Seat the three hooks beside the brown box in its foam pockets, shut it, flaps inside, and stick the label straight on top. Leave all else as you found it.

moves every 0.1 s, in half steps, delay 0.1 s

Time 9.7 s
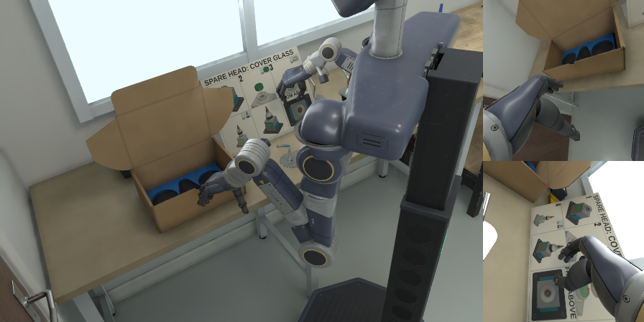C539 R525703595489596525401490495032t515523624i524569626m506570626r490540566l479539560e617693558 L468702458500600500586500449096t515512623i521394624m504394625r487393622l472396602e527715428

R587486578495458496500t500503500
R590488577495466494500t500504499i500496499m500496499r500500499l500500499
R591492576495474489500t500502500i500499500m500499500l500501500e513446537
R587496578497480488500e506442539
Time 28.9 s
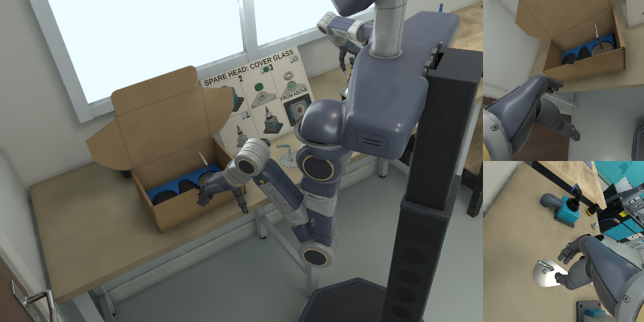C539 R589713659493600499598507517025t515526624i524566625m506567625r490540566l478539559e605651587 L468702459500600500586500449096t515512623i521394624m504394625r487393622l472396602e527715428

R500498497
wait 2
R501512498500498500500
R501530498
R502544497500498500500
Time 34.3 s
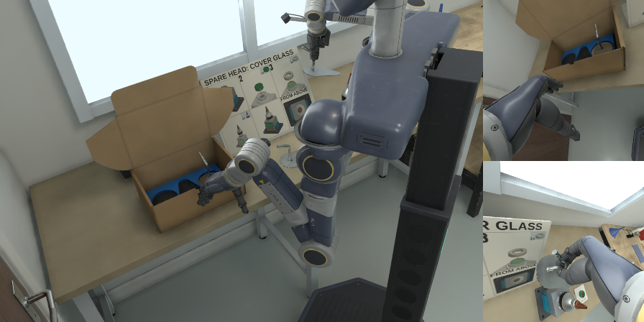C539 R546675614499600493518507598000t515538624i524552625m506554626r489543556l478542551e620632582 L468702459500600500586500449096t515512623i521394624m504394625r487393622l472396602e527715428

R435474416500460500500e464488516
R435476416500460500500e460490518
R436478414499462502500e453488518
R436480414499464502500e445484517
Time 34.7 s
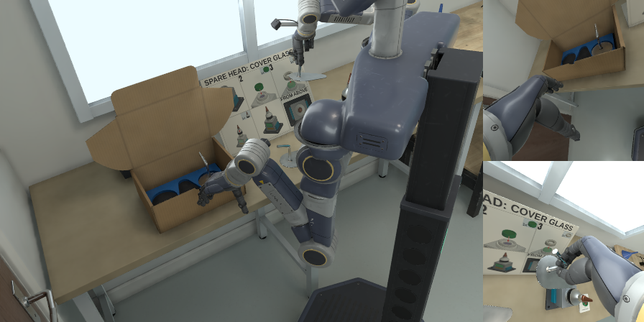C539 R529669594501600493484507599000t515538624i524552625m506554625r489543556l478542551e609629586 L468702459500600500586500449096t515512623i521394624m504394625r487393622l472396602e527715428

R434482413500464500500e437484519
R434484413500464500500e424498519
R434488413498464499500e413512518
R434490413499464502500e412514513
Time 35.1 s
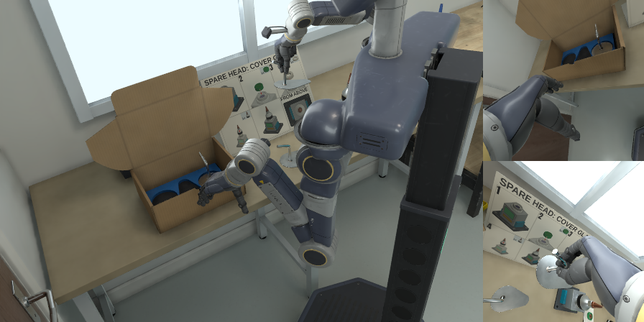C539 R517667578503600494461507592000t515538624i524552625m506554625r489543556l478542551e598627589 L468702459500600500586500449096t515512623i521394624m504394625r487393622l472396602e527715428

R433492415499464502500
R433494415500464500500
R432498416500464500500t499510497m500492495
R429500417500464500500e416486486
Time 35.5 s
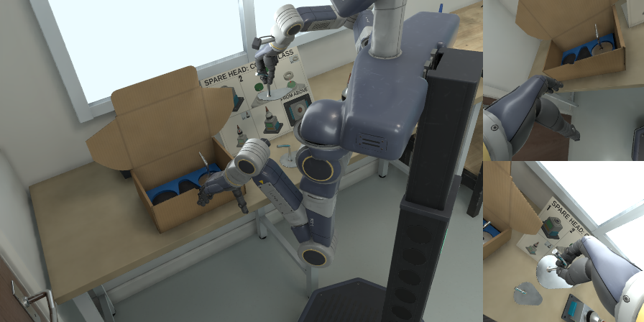C539 R501666559505600495438507578000t515538624i524552625m506554625r489543556l478542551e578628590 L468702459500600500586500449096t515512623i521394624m504394625r487393622l472396602e526715428

R429502417499462502500e424478479
R430504420499462502500e425490478
R427510423499462502500e424504475
R425514426500460503500e422522471
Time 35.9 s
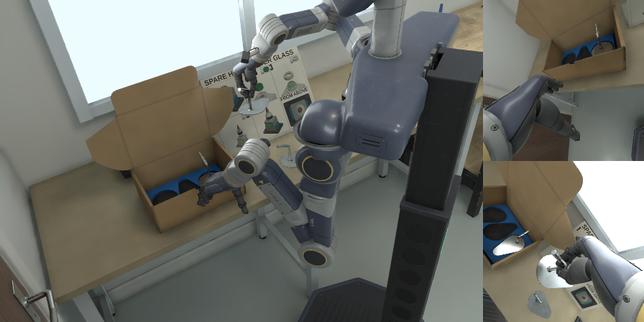C539 R485667542507600496418508557000t515538624i524552625m506553625r489543556l478542551e560625586 L468702458500600500586500449096t515512623i521394624m504394625r487393622l472396602e527715428

R424516428500458503500e426530469
R423522432500458500500
R421528435500458500500
R421532438499458502500
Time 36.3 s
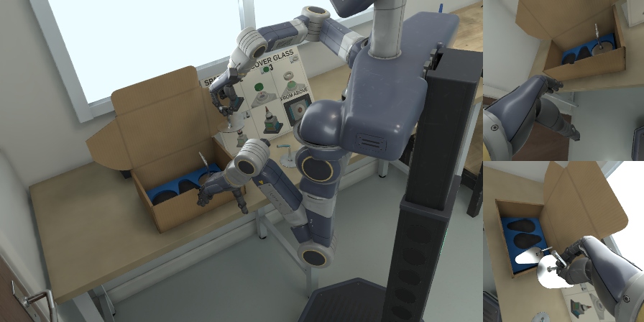C539 R468672526508600498404508528000t515538624i524552625m506553625r489543556l478542551e543630579 L468702458500600500586500449096t515512623i521394624m504394625r487393622l472396602e527715428

R423538442498458503500e450534464
R424546448500458503500e452532460 Le500498500
R427556454500460503500e456536458
R432566458499462502500
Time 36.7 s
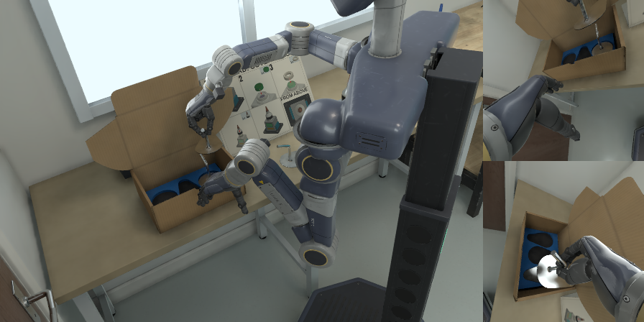C539 R450682514508600501400508496000t515538624i524552625m506553625r489543556l478542551e531637570 L468702458500600500586500449096t515512623i521394624m504394625r487393622l472396602e527714427

R439574465499466502500
R448584473499472502500
R462590480499478502500e483550465
R475588490500486503500e490546473
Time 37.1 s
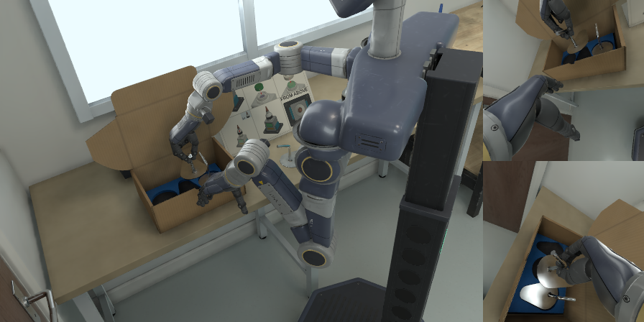C539 R437699506508600502404509472000t515538624i524552625m506553625r489543556l478542551e522648560 L467702458500600500586500449096t515512623i521394624m504394625r487393622l472396602e527715428

R488570496500492503500e497538483
R497550500e501528491
R500524503e502514497
Re502502501
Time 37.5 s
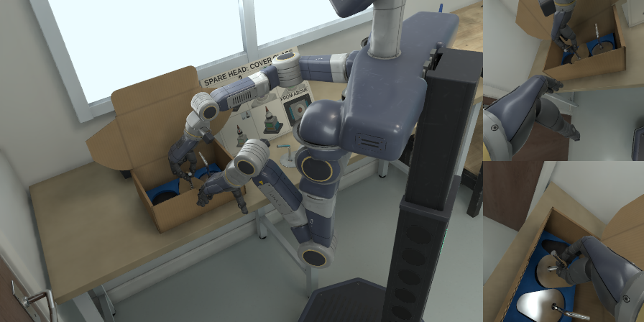C539 R434714505508600503406508467000t515538624i524552625m506554625r489543556l478542551e521656556 L467702458500600500586500449096t515512623i521394624m504394625r487393622l472396602e527715428

hold
hold
hold
hold
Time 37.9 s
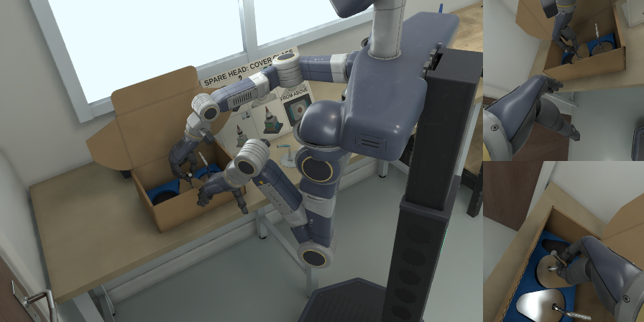C539 R434714505507600502406508467000t515538624i524552625m506553625r489543556l478542551e521656556 L467702458500600500586500449096t515512623i521394624m504394625r487393622l472396602e527715428

R504496501
R506498502
hold
hold
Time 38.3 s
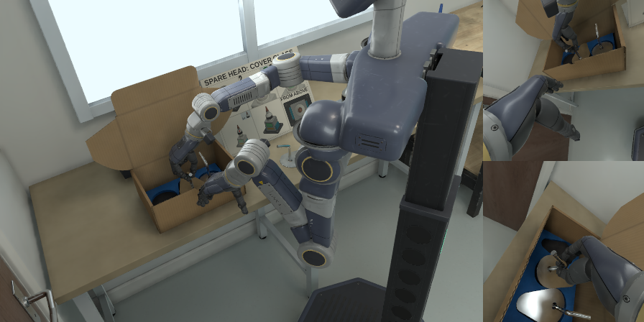C539 R435714506507600502406508467000t515538624i524552625m506553625r489543556l478542551e521656556 L467702458500600500586500449096t515512623i521394624m504394625r487393622l472396602e527715428

hold
R500508497494492498500
R498520496491484496500
R500524497
